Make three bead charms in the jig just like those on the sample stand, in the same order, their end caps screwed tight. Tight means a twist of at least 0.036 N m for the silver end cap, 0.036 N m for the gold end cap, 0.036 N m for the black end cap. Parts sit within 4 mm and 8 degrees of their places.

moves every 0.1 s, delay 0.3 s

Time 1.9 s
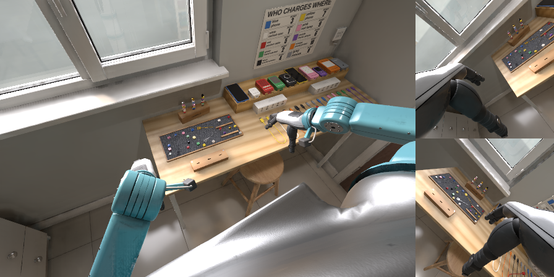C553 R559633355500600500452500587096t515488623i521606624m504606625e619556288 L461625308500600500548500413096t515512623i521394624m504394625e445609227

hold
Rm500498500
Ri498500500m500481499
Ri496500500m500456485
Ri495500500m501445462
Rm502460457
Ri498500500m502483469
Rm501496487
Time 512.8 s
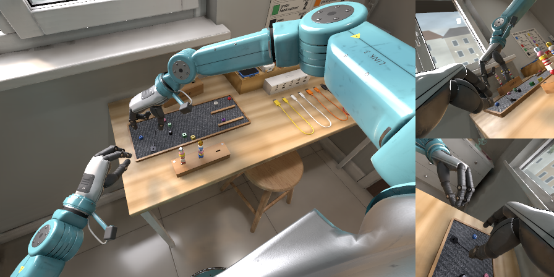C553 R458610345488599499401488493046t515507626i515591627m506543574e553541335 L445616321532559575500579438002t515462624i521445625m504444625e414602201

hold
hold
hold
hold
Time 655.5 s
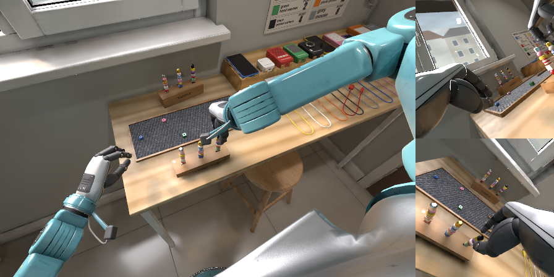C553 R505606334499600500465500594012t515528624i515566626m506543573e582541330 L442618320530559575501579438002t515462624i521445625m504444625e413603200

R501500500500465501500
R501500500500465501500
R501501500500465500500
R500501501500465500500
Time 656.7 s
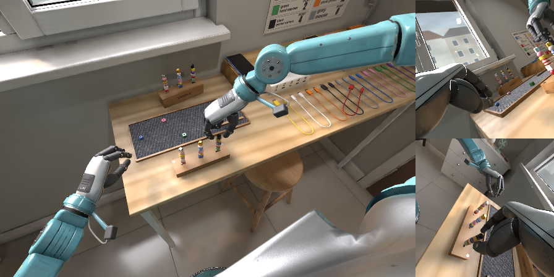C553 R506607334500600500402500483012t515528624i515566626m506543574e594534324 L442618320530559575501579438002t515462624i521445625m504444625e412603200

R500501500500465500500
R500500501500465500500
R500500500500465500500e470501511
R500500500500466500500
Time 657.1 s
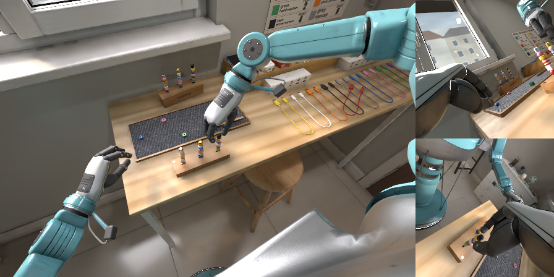C553 R505607334499600500427500432012t515528624i515566626m506543574e585536329 L442618320530559575501579438002t515462624i521445625m504444625e412603200

R499500500501469500500
R500501500501475500500
R500500500501481499500
R500499500500488499500
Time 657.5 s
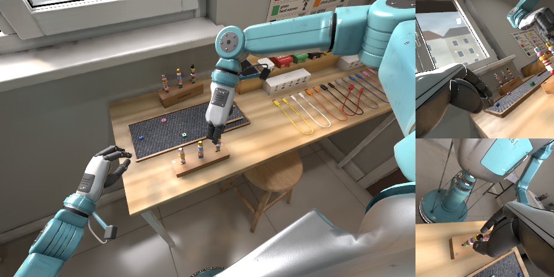C553 R505607334499600500468499405012t515528624i515566626m506543574e574537334 L442618321530559575501579438002t515462624i521445625m504444625e413603200

hold
R500501500500499500500
hold
R500500500
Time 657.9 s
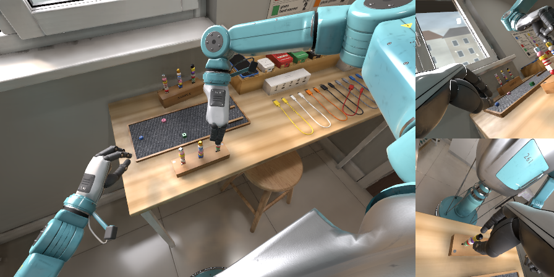C553 R505607334499600500492500400012t515528624i515566626m506543574e566538335 L442618321530559575501579438002t515462624i521445625m504444625e413603200

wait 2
R500499500t500502500i500496500
Rt499505500i500494500
R500499500i500493500
Rt500504500i501493500
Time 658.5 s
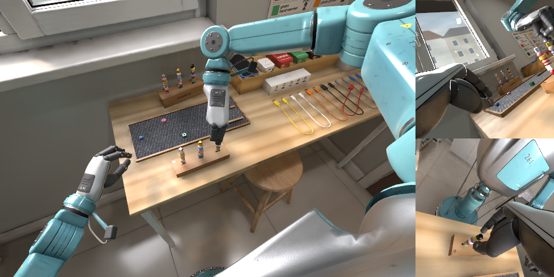C553 R505607334499600500492500400012t515528624i515566626m506543574e566538335 L442618321530559575501579438002t515462624i521445625m504444625e413603200

Rt500504500
Rt500504500
R500500500500501500500t500501500i500496499
R500500501500507500500t501504498i501492497m500500499e505496499
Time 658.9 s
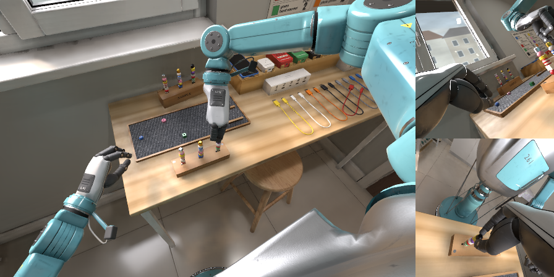C553 R505606334499600500492500400004t515532624i516559626m506543574e566538335 L442618321530559575501579438002t515462624i521445625m504444625e413603200

R500500501500514500500t501507497i502489496m500500497
R501500500500519500500t501509497
R501501499500520500500i501492498m500500497
R500501500500520500500m500500497
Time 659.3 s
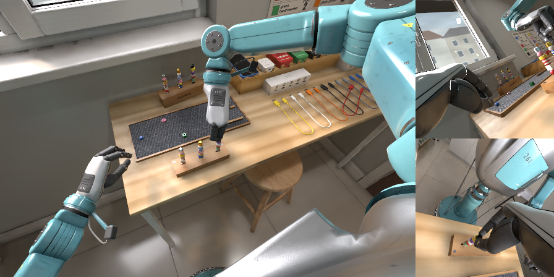C553 R505606334499600500490500400002t515533625i516557626m506543574e567538335 L442618321530559575501579438002t515462624i521445625m504444625e413603200

R500500501500519500500m500500497
R500500500500519500500e517497495
R500500499500520500500t502509498m500500497
R500500500500520500500
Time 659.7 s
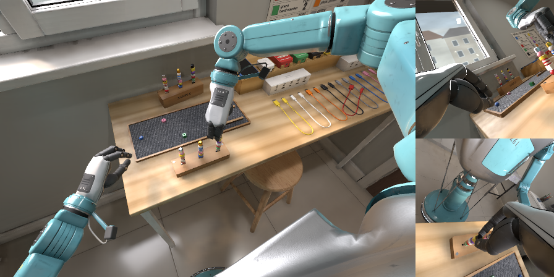C553 R505606334500600500461500408001t514533624i516555626m506544570e574537333 L442618321530559575501579438002t515462624i521445625m504444625e412603200

R500500500500520501500
R500500499500519501500m500500497
R500500499500519500500
R500500500500519500500e513495493
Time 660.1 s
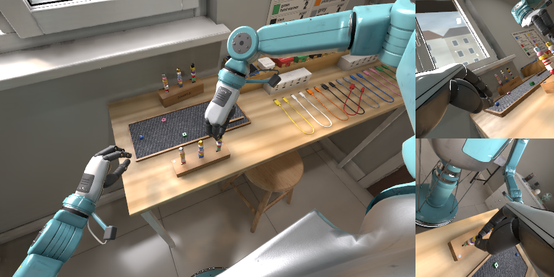C553 R509604333500600501436501423001t515534624i516555626m506544567e584534329 L446616320532559575500579438002t515462624i521445625m504444625e413601201

R501501500500520500500m500501498
R500500501500520500500
R500500501500519500500
R500501501500519501500
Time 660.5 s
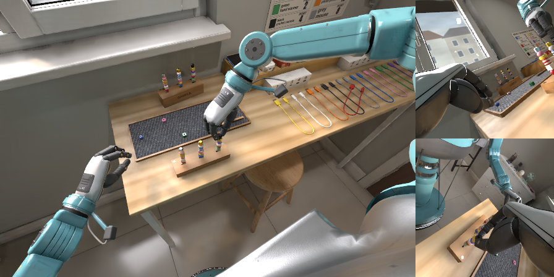C553 R509604333500600501419500441001t515534624i516555626m506544564e590534326 L445616320532559575500579438002t515462624i521445625m504444625e413601201

R500501500500520501500
R500500500500520500500
R500500500500519500500t501505499i501495498e506494496
R500500500500520500500t501504499i501496498m500500501
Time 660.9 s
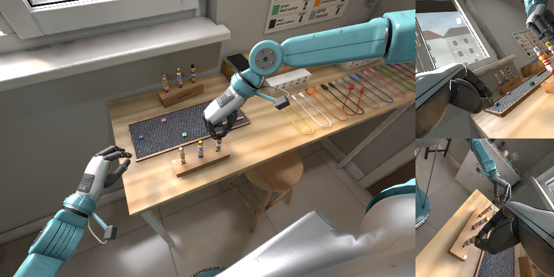C553 R505606334500600501405500468001t515534624i516555626m506545563e592535326 L442618320530559575501579438002t515462624i521445625m504444625e412603200

R500500500500520500500t501503499i500497499m500499503
R500500500500520500500
R500499500500520500500m500499503
R500500499500520500500
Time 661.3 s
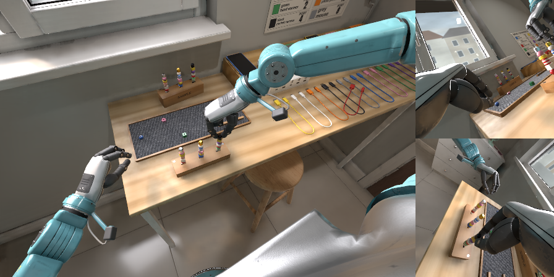C553 R509604333500600501400500498001t515534624i516555625m506545563e598531321 L446616320532559575500578438002t515462624i521445625m504444625e413602201

R500500499500520500500
R500500499500520500500t502504499i501496498
R500500500500520500500t502505499i501495498
R500500500500520500500t502506498i501494498m500501499
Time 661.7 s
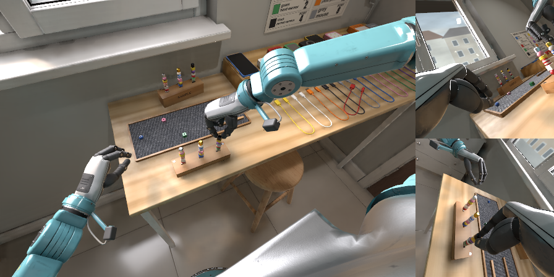C553 R509604333500600501403500526000t515534624i516555626m506544567e600531320 L446615320532559575500579438002t515462624i521445625m504444625e413601200

R500501500500520500500t502507498i501494498m500501498
R500501500500520500500t502507498i501493498m500501497
R500500500500519500500
R500500500500519500500m500500498
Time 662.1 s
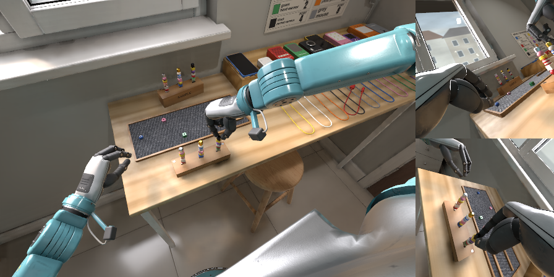C553 R509604333501600501415500552000t515535624i516554625m506544567e599534320 L446615320531559575500579438002t515462624i521445625m504444625e413601200

R500500500500520500500t502507498
R499500499500520500500e483500509
R499500499500520500500
R498500499500519500500
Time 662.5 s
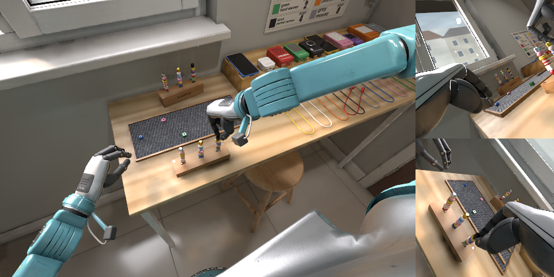C553 R509604333501600501430500571000t515536623i517552625m506545564e596535323 L446615320531559575500579438002t515462624i521445625m504444625e413601200

R498501499500519500500
R498500499500520500500t504507498
R499500499500519500500t505506499e477501510
R498500499500513499500
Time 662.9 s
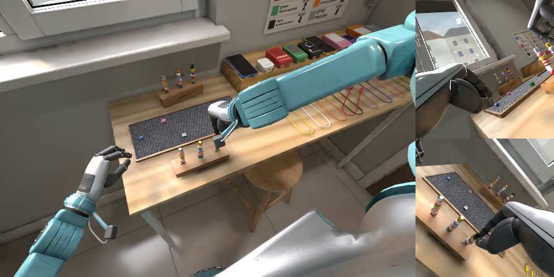C553 R506607335500600501455500589000t514537623i517552625m506545563e586539329 L442618321530559575501579438002t515462624i521445625m504444625e412603200

Rt503506499i501494498
Rt503505499
Rt504504499i501495499
Rt504502499i501497499m500500501
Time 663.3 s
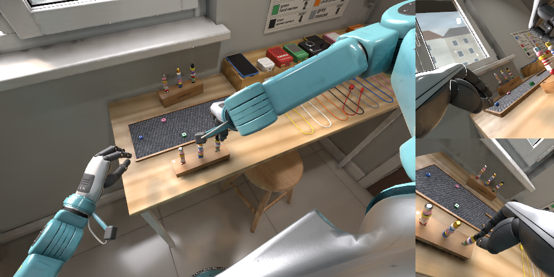C553 R509605333501600501480499598000t513537623i517551625m506545563e582537330 L445616321531559575500578438002t515462624i521445625m504444625e413602201

Ri500498499m500500502
Rt504498500i499504500m500499505
Rt504494501i499511501m500497505
Rt504492501i499513500m500500505
Rt504493501i499511500m500500503
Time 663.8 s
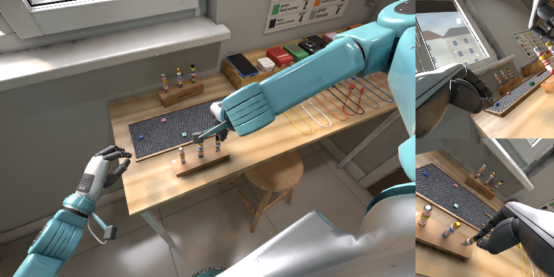C553 R509604333501600501481499598000t511536623i517551625m506545564e581537330 L445616321531559575500579438002t515462624i521445625m504444625e413601201

Rt501496500m500500502
Rt500499500m500500502
Rm500500502
Rm500500502
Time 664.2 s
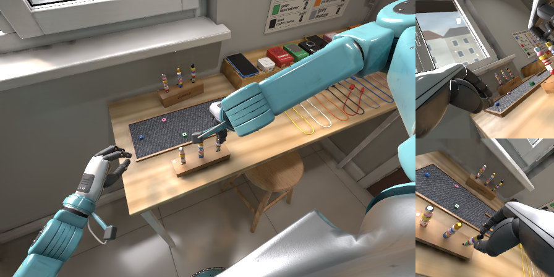C553 R509604333501600501480499598008t515530624i516562625m506543570e581537330 L445616321532559575500579438002t515462624i521445625m504444625e413601201

Rm500500502
hold
Ri500499500
hold
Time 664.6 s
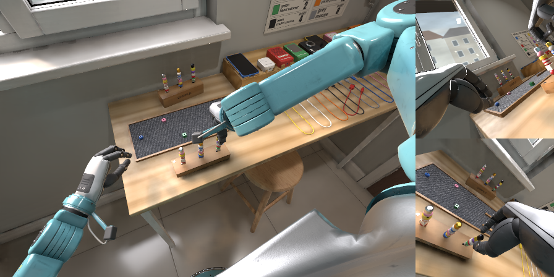C553 R509605333501600501480500598012t515528624i515566625m506543573e581537330 L445616321532559575500579438002t515462624i521445625m504444625e413601201

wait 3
R500500500500496500500
R500499500499490500500
R500499500499483500500
R501500500500477500500
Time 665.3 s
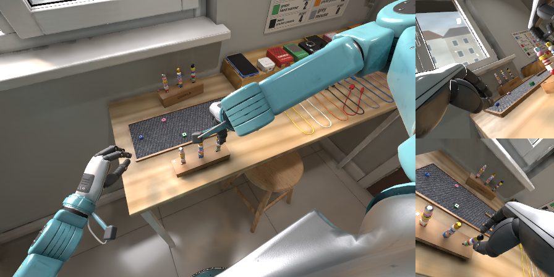C553 R509605333501600501480500598012t515528624i515566625m506543574e581537330 L445616321532559575500579438002t515462624i521445625m504444625e413601201

R501501500500471500500
R500500500499468501500e529494484
R500499500499466501500
R500500499500466500500
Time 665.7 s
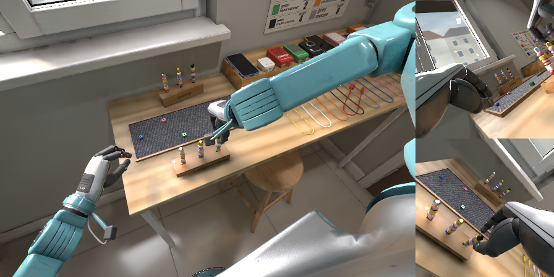C553 R509604333502600500459500591012t515528624i515566625m506543574e588537328 L445616321532559575500579438002t515462624i521445625m504444625e413601201

R500501499500466500500
R500500500499466500500
R500500501499466500500
R500499501500466500500
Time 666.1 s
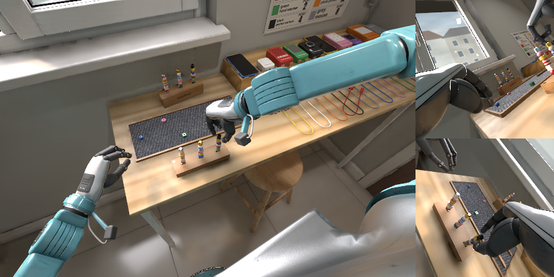C553 R506606334501600500421501561012t515528624i515566625m506543574e595536324 L442618320530559575501579438002t515462624i521445625m504444625e412603200

R500499501500466500500
R500499501500466500500
R499500500499466500500
R499500499499466500500
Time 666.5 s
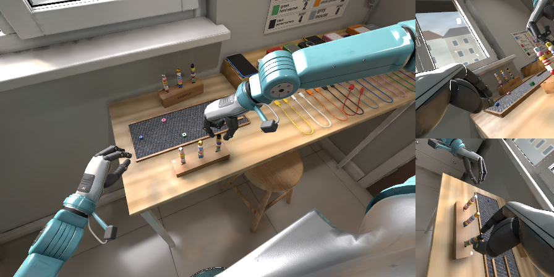C553 R506606334502600500401501517012t515528624i515566625m506543574e596534323 L442618320530559575501579438002t515462624i521445625m504444625e412603200

R500500499499465500500
R500500500500465500500
R500501500500466500500
R500501499500466500500
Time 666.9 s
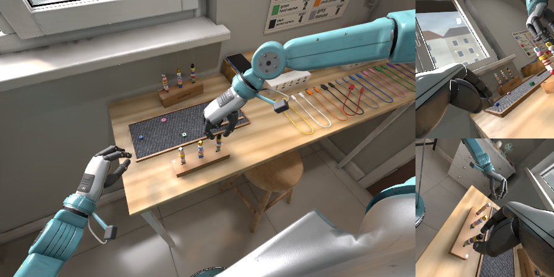C553 R506606334501600500403502475012t515528624i515566625m506543574e592534326 L442618320530559575501579438002t515462624i521445625m504444625e412603200

R500501499499466500500e472502512
R499500500499466500500
R499500501500469500500
R500500500500472499500
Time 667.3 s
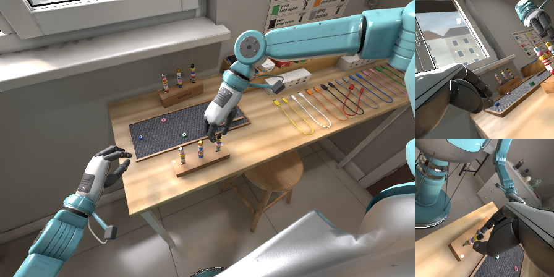C553 R506606334501600501431501428012t515528624i515566625m506543574e583537330 L442618320530559575501578438002t515462624i521445625m504444625e412603200

R500501500500478499500
R500500500500485500500e486497504
R500500500501492500500
hold
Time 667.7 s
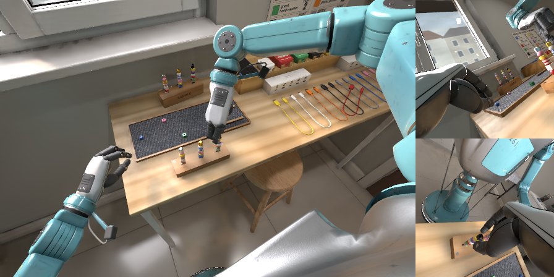C553 R506606334500600500465500406012t515528624i515566625m506543574e572538334 L442618320530559575501579438002t515462624i521445625m504444625e413603200

hold
hold
R500500500
Rt500502500i500498500
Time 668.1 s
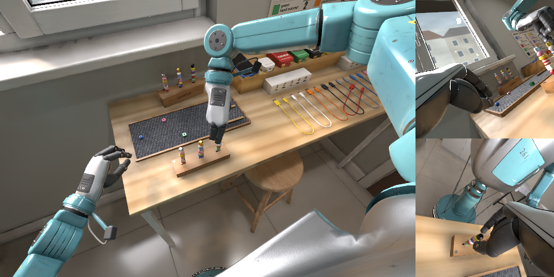C553 R509604333501600501482501402012t515528624i515566625m506543574e571535333 L445616320531559575500579438002t515462624i521445625m504444625e413601201

Rt500505500i500496500
Ri500496500
Rt500504500i500496500
Rt500504500i500496500
Rt499504500i500496500
Rt500504500i501496500
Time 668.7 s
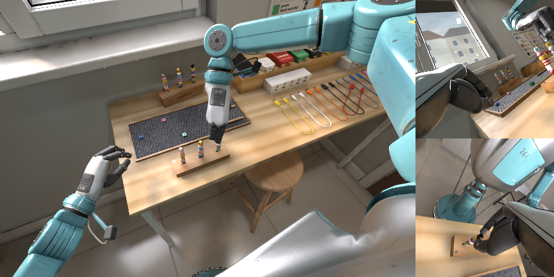C553 R509604333501600501482501402008t515531624i516563625m506543574e571535333 L445616321531559575500579438002t515462624i521445625m504444625e413601201

Rt500503499i500496499
Rt501507497i501492497m500500498
Rt501511496i502488496m500500497
R500500499500501500500i502490496m500500497
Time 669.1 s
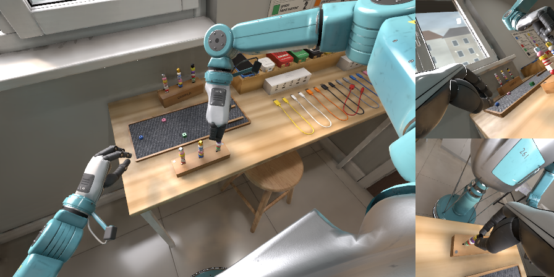C553 R509604333501600501482501402001t515535625i516559626m506543574e571535333 L445616321532559575500579438002t515462624i521445625m504444625e413601201

R500499499500508500500t501512496i502489496m500500497
R500499500500515500500m500500497
R501500500500518500500m500500497
R501501500499519500500t501505499m500500497
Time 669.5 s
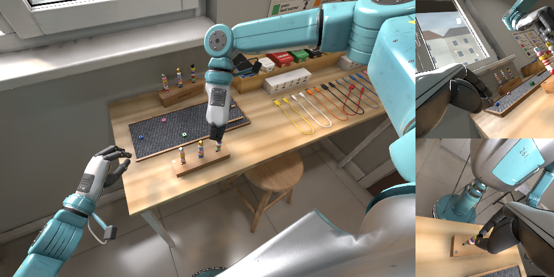C553 R509604333501600501480501402000t515536624i516557625m507543571e571535333 L445616321532559575500579438002t515462624i521445625m504444625e413601201

R501500500499520500500m500500497
R502500500500520500500m500500497
R502500499500519500500t502503499m500500497e517496493
R502500499500519500500i500496499m500501498
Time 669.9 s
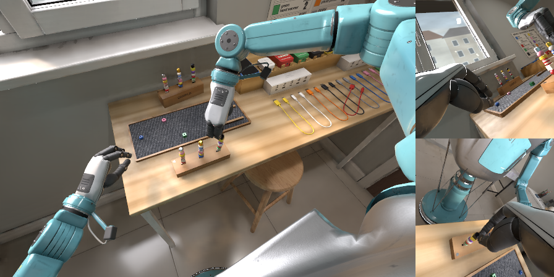C553 R509604333501600500455500411000t515545621i517549622m507544567e577535332 L445616321532559575500579438002t515462624i521445625m504444625e413601201

R502500499500519500500m500501498
R501501500500519500500i501495498
R501501500499519500500i501494498m500501499
R501501499500520500500t503492503i499507502m500499511
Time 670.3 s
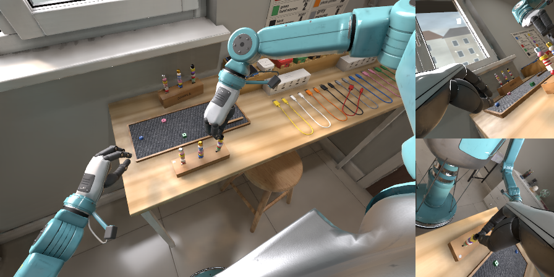C553 R505606334501600500436501423000t513545621i517551623m507544564e581537331 L442618321530559575501579438002t515462624i521445625m504444625e413603200

R502501499500520500500t503496502i500503501m500499511
R502501499500519500500t503502500i501497499m500499505
R502501499500519499500t503506498i501491497m500500497e511495494
R502502498500520499500m500500497
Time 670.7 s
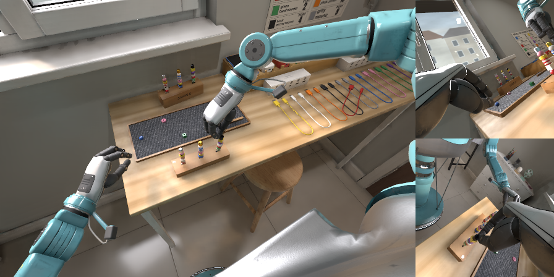C553 R505606334501600500415501447000t513543622i517553624m507543569e587537328 L442618321530559575501579438002t515462624i521445625m504444625e413603200

R501501498499520500500t503492503i499504502m500500504
R502501498499519500500t503492503m500500502
R502501498500519500500t504492503m500500502
R502502498500518500500t505492503i500501500m500500502
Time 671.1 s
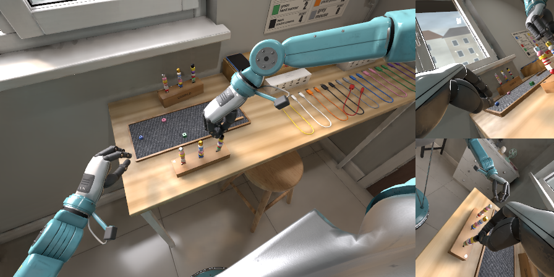C553 R509604333502600500405502470000t512545622i517552624m507543569e595533324 L445616321532559575500578438002t515462624i521445625m504444625e414602201

R502502498500512500500t506491503e503496497
Rt507491503
Rt508491503
R502503497499500499500t509492502
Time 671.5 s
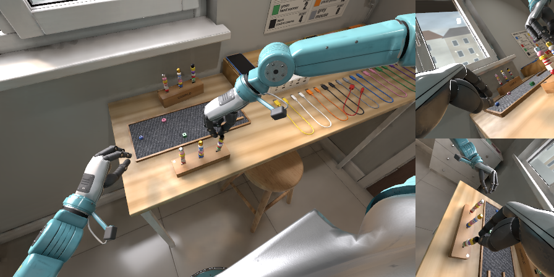C553 R506605334500600500400500498000t511541623i516556626m507543573e595534323 L442618320530559575501579438002t515462624i521445625m504444625e412603200

Rt510493502
hold
Rt506500500
Rt500503499
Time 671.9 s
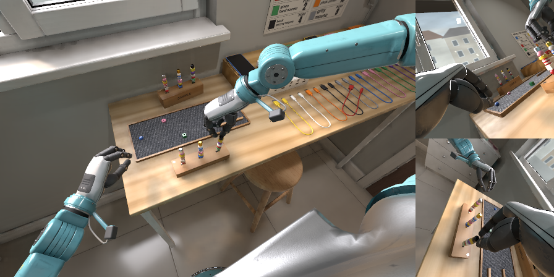C553 R505606335501600500400501500000t511536625i516556626m507543574e595533323 L442618321530559575501578438002t515462624i521445625m504444625e413603200

Rt496505499
Rt495499498i499506499
Rt495492498i499512499
Rt496491498i499513499
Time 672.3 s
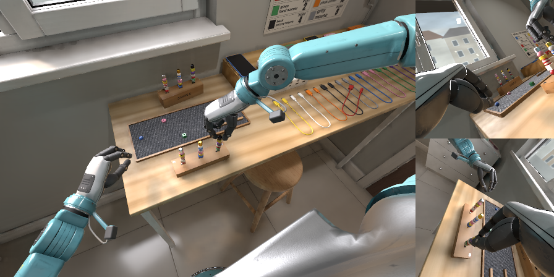C553 R506607334501600499400501500003t520532626i516557626m507543574e595533323 L442618321530559575501579438002t515462624i521445625m504444625e413603200

Rt499494500i500507500
Rt500499501i500501501
Ri500498501
Ri500498500
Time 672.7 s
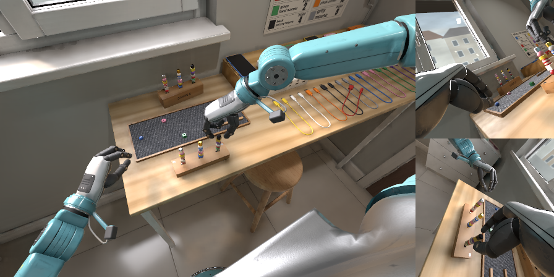C553 R506607334501600499400501500013t515527624i515567625m507543574e595533323 L442618321530559575501579438002t515462624i521445625m504444625e413603200

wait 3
R499501500
Rt501504500i500498500
Rt501506500i500496500
R500500501t500506500i500496500
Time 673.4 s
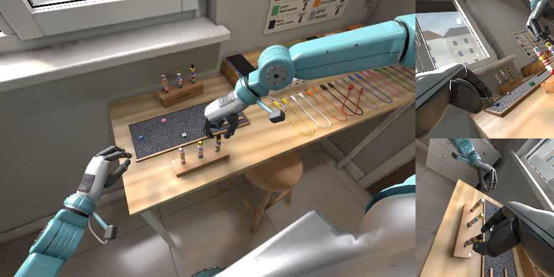C553 R506607334501600499400501499014t515526625i515567625m507543574e595533324 L442618321530559575501579438002t515462624i521445625m504444625e413603200

Rt500506500i500496500
Rt500505500i500496500
Rt500505499i500496500
Ri500495500
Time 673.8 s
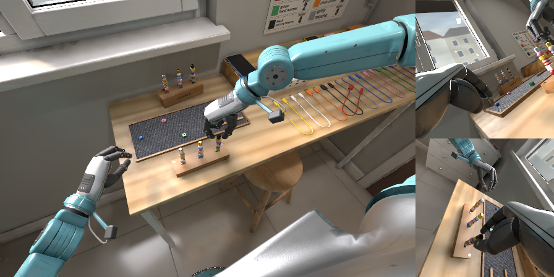C553 R506607334501600499400501500008t515531625i516564625m507543574e595533324 L442618321530559575501579438002t515462624i521445625m504444625e413603200

Rt500501500
Rt500504499i501496499m500500499
Rt500509497i501493497m500500497
R500500500500501500500t501511497i501493497
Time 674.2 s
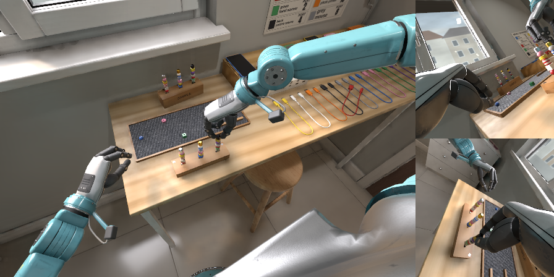C553 R506607334501600499400501500001t515536624i515560626m507543574e595533324 L442618321530559575501579438002t515462624i521445625m504444625e413603200

R500501500500507500500i501492497m500500497
R500501500500514500500m500500497
R501501499500518500500m500500497
R501501499500519500500t500503499i500497499m500500497
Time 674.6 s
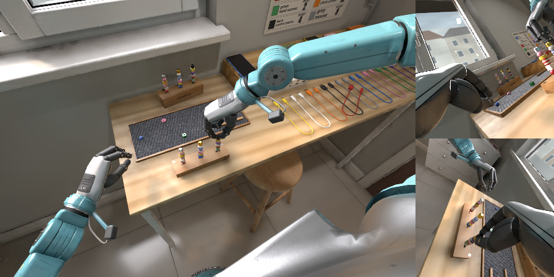C553 R506607334501600499400501500000t515537624i516559625m507543572e595533324 L442618321530559575501579438002t515462624i521445625m504444625e413603200

R500500499500519500500t500502499m500500497
R500500500500519500500t501504499i501496499m499500497
R500500500500519500500m500500497
R500500500500519500500m500500497
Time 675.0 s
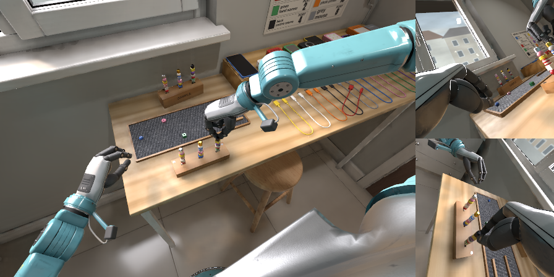C553 R506607334501600499403501526000t515543623i517554624m507544568e596534323 L442618321530559575501579438002t515462624i521445625m504444625e413603200

R499500499500519500500
R499500499500519500500m500501498
R499500500500519500500e491500506
R499500500500519500500
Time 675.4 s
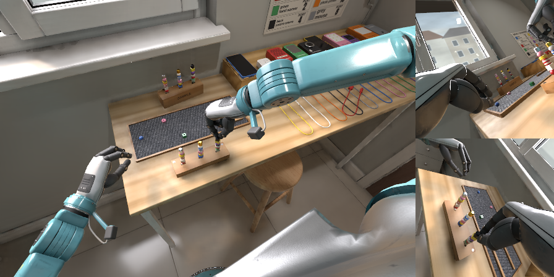C553 R506607335501600499414501551000t514543623i517553623m507544565e596536323 L442618321530559575501579438002t515462624i521445625m504444625e413603200

R499499500500519500500
R499500499500519500500
R499500499501519500500
R499500499501519500500t503503499i500499500
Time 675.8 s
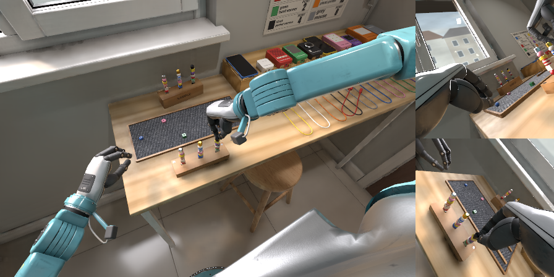C553 R506608335500600498431501573000t513543623i517552623m507545563e593537325 L442619321530559575501579438002t515462624i521445625m504444625e413603200

R499501499500518500500e482501511
R499501500500518500500
R498501500500519500500t503501499i499501500
R498500499500518500500t503501500m500500501
